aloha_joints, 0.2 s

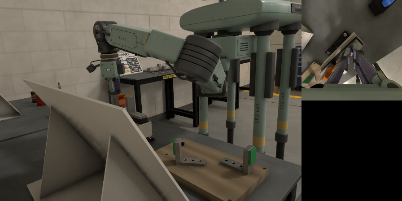R joints -36 107 66 115 63 103 -44, 573 -169 131, -1 0 -100, -67 -74 1, 4. Torso joints 589. Base. Camera 934 523 315, -59 -77 -24, -78 62 -7
[-0.634, 1.872, 1.144, 2.012, 1.098, 1.800, -0.765, 0.04, 0.589, 0.000, 0.000, 0.000]

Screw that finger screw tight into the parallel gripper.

[-0.634, 1.863, 1.147, 2.021, 1.112, 1.796, -0.359, 0.00, 0.592, 0.000, 0.000, 0.000]
